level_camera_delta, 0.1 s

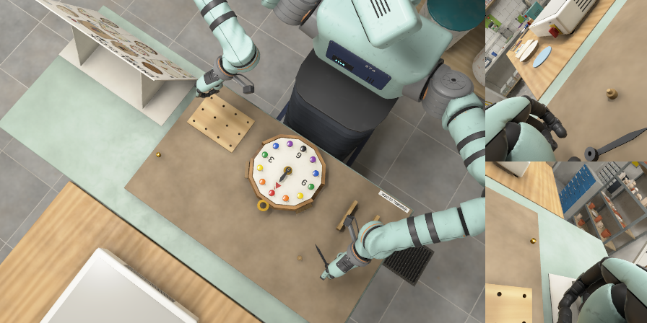R -80 1146 482, 0 100 0, -97 0 -25, 0, tips 12 34 90, 16 41 91, 5 38 53. L 263 1239 13, 0 100 0, 70 0 71, 15, tips 14 -20 90, 14 -59 92, 6 -36 62. Base. Camera 1289, 1 97 24, 100 -1 0

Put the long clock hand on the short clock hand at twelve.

R500500500500500500501t503505497i501495497m500500500 L500502500500500500501t500501500i500500500m500500500 B500500500
